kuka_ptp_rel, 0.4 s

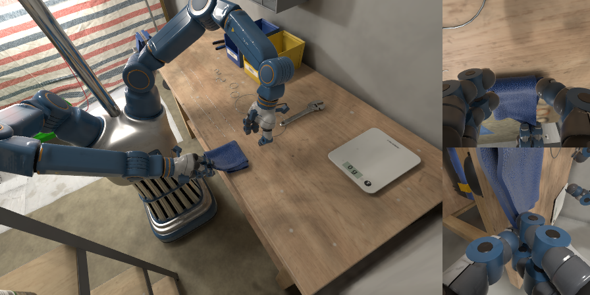R joints -3 59 30 107 -43 -7 -20, 453 221 58, 21 81 -54, 13 53 84, 0, tips 0 -4 115, 17 9 120, -18 2 117. L joints 69 39 55 86 145 -70 -13, 440 422 85, 3 -30 -95, 100 -7 5, 40, tips 0 32 116, 15 -30 117, -15 -30 117. Torso joints 160. Camera 825 170 642, -58 18 -80, 47 87 -14

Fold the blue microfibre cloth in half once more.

R: PTP_REL {A1 5.15, A2 3.27, A3 2.45, A4 1.29, A5 -4.01, A6 -3.47, A7 -2.07}
L: GRIP(40.5)
